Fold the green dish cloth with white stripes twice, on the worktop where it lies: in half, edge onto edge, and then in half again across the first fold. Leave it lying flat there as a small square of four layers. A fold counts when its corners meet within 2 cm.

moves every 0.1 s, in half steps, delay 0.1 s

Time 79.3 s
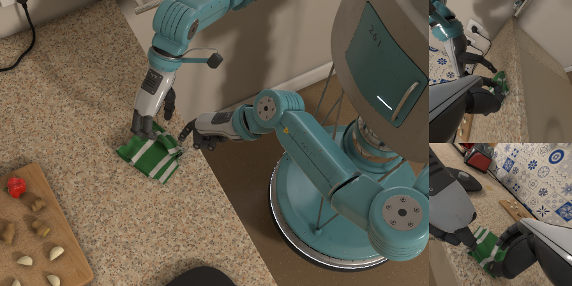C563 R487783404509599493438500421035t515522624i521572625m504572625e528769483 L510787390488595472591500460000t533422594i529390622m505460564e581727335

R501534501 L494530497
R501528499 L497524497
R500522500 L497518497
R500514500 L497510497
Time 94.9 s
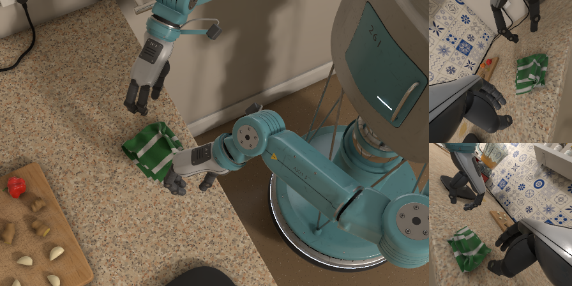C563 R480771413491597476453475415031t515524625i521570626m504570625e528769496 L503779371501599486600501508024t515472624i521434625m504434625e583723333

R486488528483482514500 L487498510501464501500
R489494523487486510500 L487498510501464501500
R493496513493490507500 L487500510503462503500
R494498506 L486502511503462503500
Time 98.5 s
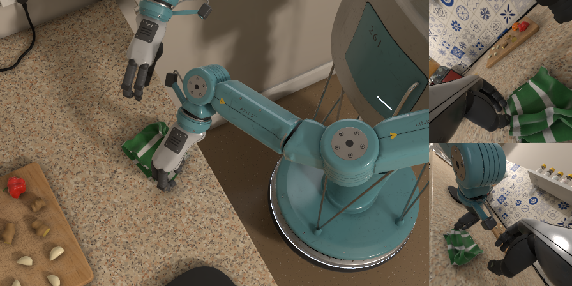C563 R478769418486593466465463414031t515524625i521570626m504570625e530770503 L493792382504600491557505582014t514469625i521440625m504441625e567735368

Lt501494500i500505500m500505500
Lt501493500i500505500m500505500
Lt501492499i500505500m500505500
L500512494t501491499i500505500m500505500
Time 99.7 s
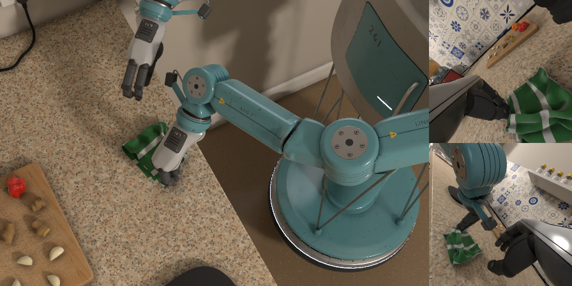C563 R478769418486593466465463414031t515524625i521570626m504570625e530770503 L493792382504600491557505582000t514460625i521452625m504453626e567735368

hold
hold
L501502496i499507497
L501492496
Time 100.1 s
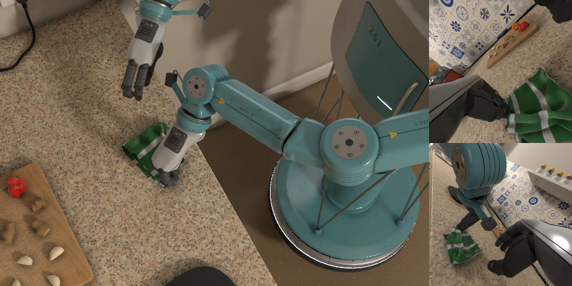C563 R478769418486593466465463414031t515524625i521570626m504570625e530770503 L493792382505599491557505582000t514458625i522453625m504453626e567735368

L501478496
L501466499
L501462499
L500466497
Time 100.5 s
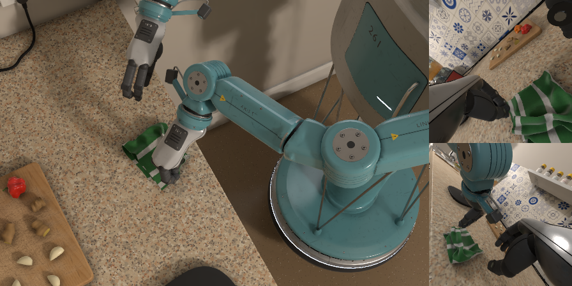C563 R477769418486593466465463414031t515524625i521570626m504570625e530770503 L494787381505599491557505582000t514458625i522452625m504453626e567732366

L500478497
Lt501499499i499498500m500497499
hold
Lt501498499i499499500
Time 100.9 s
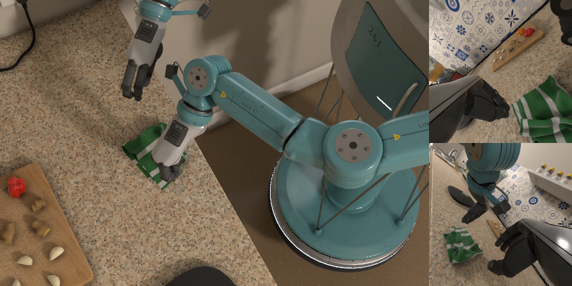C563 R477769418486593466465463414031t515524625i521570626m504570625e530770503 L494784381505599491557505582000t514459625i521449625m504450625e567731365

Lt502495499i499502500m500501500
R501500499t501504500i500496500m500497500 L501498499t502494499m500501500
R506502489503506500500t501507500i500494500m500495500 L507492487501500501500t502500499i500498500m500496500
R511504477507512501500i500494500m500495500 L516482470503502506500t501511500i500489501m500488501
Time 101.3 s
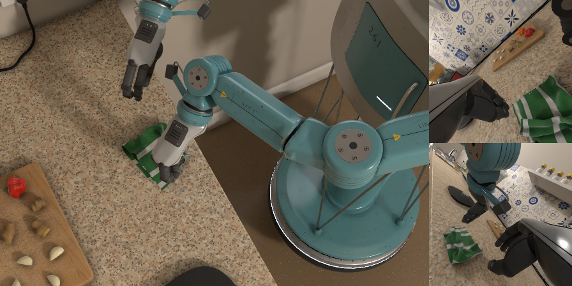C563 R478770417486593467464464414026t515526625i521567626m504567625e530770502 L494783380504600491557505582000t514458625i521449626m504449625e567731364

R518506465513518504500t500502500i500498500m500499500 L524472450506504508500t501518500i501482500m500484501
R521510456516522504500t500505499i500496499m500498500 L528464438504506510500t501517500m500487500e534484409
R523512452517524503500t500501500i500499500m500498500 L531460432506508511500t500510500i500487499m500491499e544482405
R524516453518524501500t500503499i500497499m500499499 L531460432507512513500i500494499e552484405
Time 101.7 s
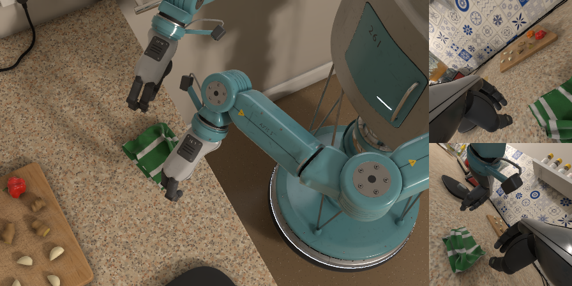C563 R482772409479596479452471417017t515532624i521562625m504564625e530771493 L500776368496600494560507580028t515475625i522432626m504433625e574728346

R524518453518522501500t500499500i500501500m500499500 L530462431506518514500m500497500e561490408
R523522452518522501500 L527464431506522517500e569490411
R521524453518522501500 L524466433509524517500
R524526453520522500500e498490436 L521466436509526517500
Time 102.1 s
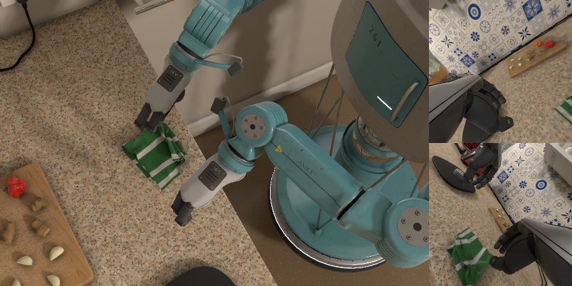C563 R487776400476597496439482423017t515531624i521563625m504564625e531772480 L505768355484599500570511571031t515476625i522430626m504430625e589726327

R523528452520522500500e487476445 L518470442509528517500
R520530455517522500500e484470451 L515476450509528517500
R517528463514518500500e493476456 L511482463507524513500
R513522473510512499500 L507488476506516508500
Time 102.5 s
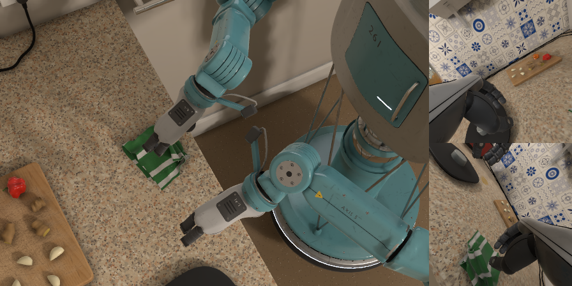C563 R491782391477597512428491431017t515531624i521563625m504563625e529767469 L508763345474596510581517557031t515476625i522430626m504430625e604726316

R506514486 L501494487504508504500
R501506496501502499500
L500500500
hold
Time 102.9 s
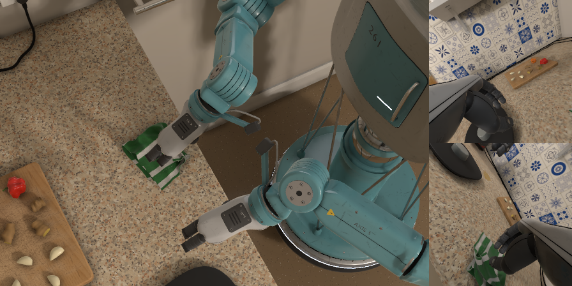C563 R492784390478596515426493433017t515531624i521563625m504563625e529766466 L508762343472595512582517554031t515476625i522430626m504430625e607726315

hold
R500514500t500497500i500503500m500502500
R499528499
R499530499m500502500
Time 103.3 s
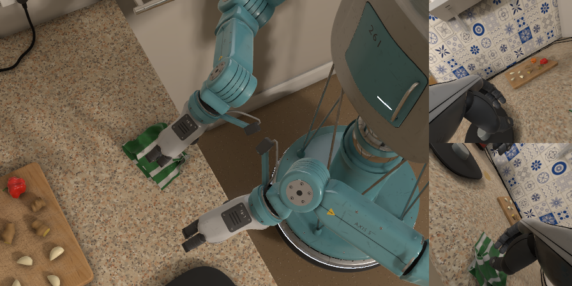C563 R492787390478596515426493433021t515529624i521565625m504565625e530767466 L509762343472595512582517554031t515476625i522430626m504430625e607726315

R499524499
R499516499
R499510501
hold
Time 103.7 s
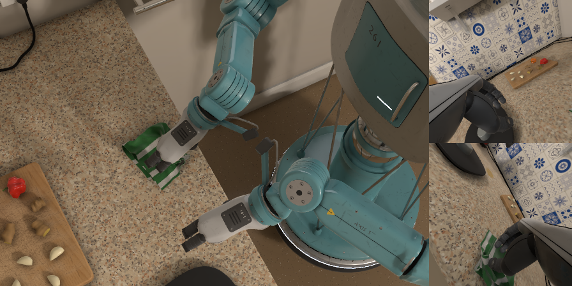C563 R491790389478596515426493433023t515528624i521566625m504566625e531768467 L508762343472595512582517554031t515476625i522430626m504430625e607726315

R500502500
hold
Rt500505500i500496500m500495500
hold
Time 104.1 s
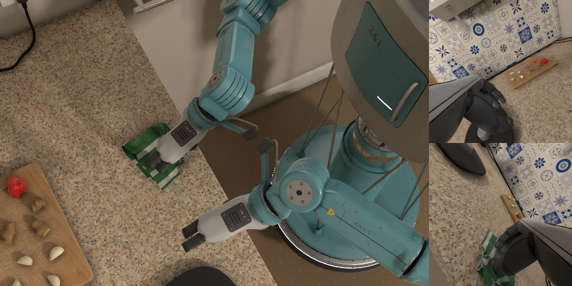C563 R491791389478596515426493433021t515529624i521565625m504565625e531768467 L508762343472595512582517554031t515476625i522430626m504430625e607726315

Ri500495500m500495500
Rt500504500i500495500m500495500
Ri500495500m500495500
Rt500503500i500495500m500495500
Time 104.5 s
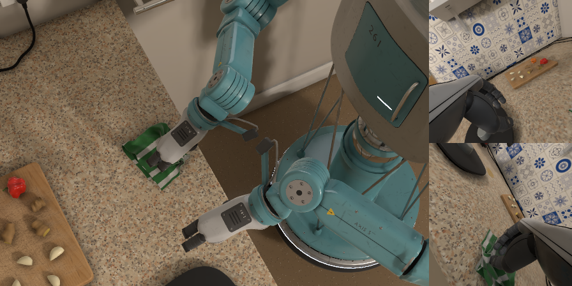C563 R491791389478596515426493433009t515534624i521559625m504558625e531768467 L508762343472595512582517554031t515476625i522430626m504430625e607726315

Rt500503500i500495500m500495500
Rt500504500i500495500m500495500
Ri500495500m500495500
Rt500504501i500494500m500494500
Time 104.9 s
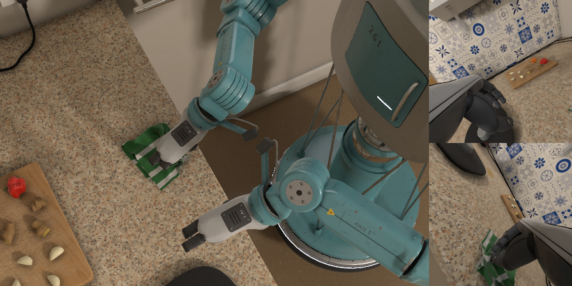C563 R491791389478596514426493433000t516538624i521553626m504552626e531768467 L508762343472595512582517554031t515476625i522430626m504430625e607726315

Rt500504500i500494499m500494500
Rt500505500i500495499
Rt500507500
hold
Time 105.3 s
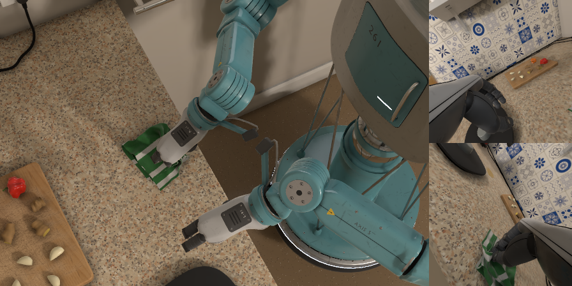C563 R491791389478596514426493433000t515540626i522550626m504547626e531768467 L509762343472595512582517554031t515476625i522430626m504430625e607726315

Rt500507499i499498499m500499499
Rt501510496i499493497m500497498
Rt501515495i499490496m501496497
Rt502519493i499489495m501495497
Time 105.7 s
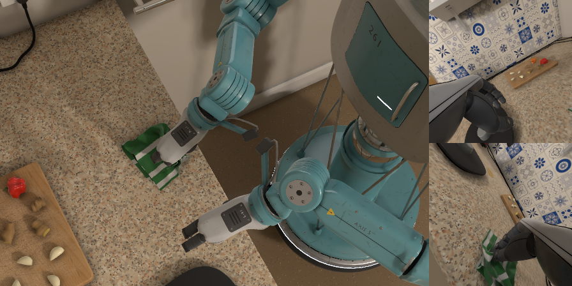C563 R491791389478596514426493433000t514541626i522548625m504547625e531768467 L509762343472595512582517554031t515476625i522430626m504430625e607726315

hold
hold
R500486500499500499500
R499468499494500497500t502517494
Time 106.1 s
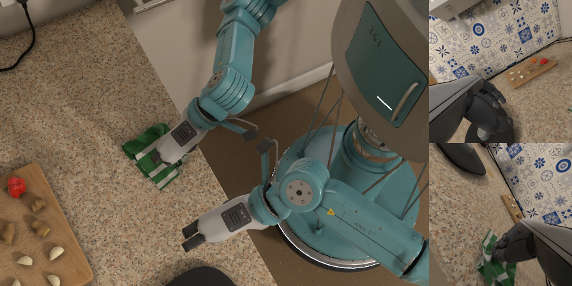C563 R491790389478597514426493433000t515543625i523548625m504547625e531768467 L508762343472595512582517554031t515476625i522430626m504430625e607726315

R496452496489500492500
R493442493483500489500e477476503
R492440492477498486500e469470511
R489446492475498483500e470470518
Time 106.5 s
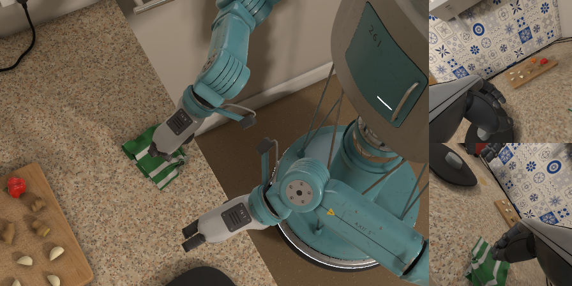C563 R491779388485599503426491434000t515543625i523548625m504547625e527764468 L509762343472595512582517554031t515476625i522430626m504430625e607726315

R487454490473500482500t501500499i498502500m500503500e475476520
R487460490472500483500e484486516
R487464490472498483500i498501500
R487468490473498484500t500504498i499498499
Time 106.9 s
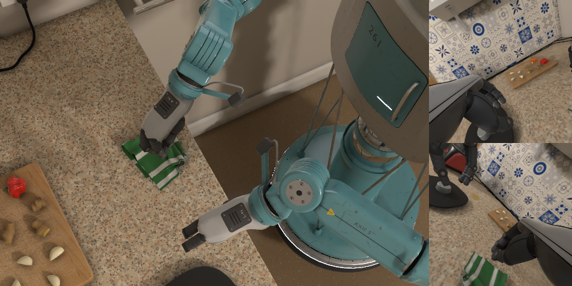C563 R488769384500598481425487435000t515542625i522552626m504550625e523760471 L508762343472595512582517554031t515476625i522430626m504430625e607726315

R490476493477498486500t501505498i499496499m500500499
R492484494484500490500t501505499
R494492497492500494500t501505499
R499496499m500499500
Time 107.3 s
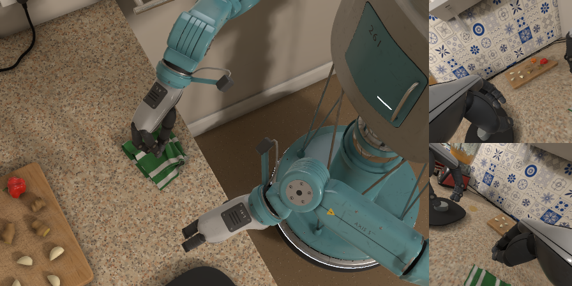C563 R487766383506596472424486436000t515542625i521551626m504550625e523761471 L508762343472595512582517554031t515476625i522430626m504430625e607726315

hold
Rt501504499i500497499m500499500
Rt501503499i500498499
hold
